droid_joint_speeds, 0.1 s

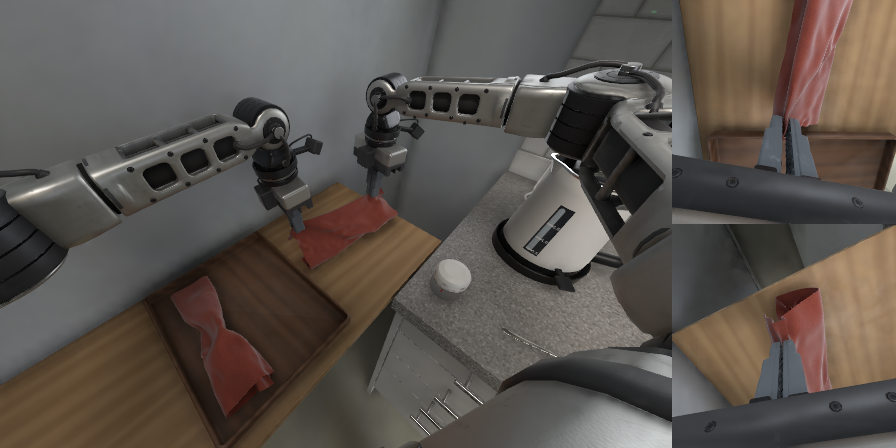R joints 93 46 -100 77 -83 83 -72, 521 -288 85, -3 4 -100, -98 -21 2, 2. L joints 83 -2 -84 66 -96 86 -10, 475 -90 89, 0 -13 -99, -98 -22 3, 6. Torso joints 478. Base. Head -22 45. Camera 115 -31 444, 66 -27 -71, -37 -93 0

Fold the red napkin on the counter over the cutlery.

[-0.08, 0.01, 0.02, -0.01, -0.06, -0.21, -0.02, 1.00, -0.01, -0.03, -0.11, -0.02, -0.14, -0.09, 0.02, 0.95, 0.000, 0.000, 0.000, 0.00, 0.00, 0.00]
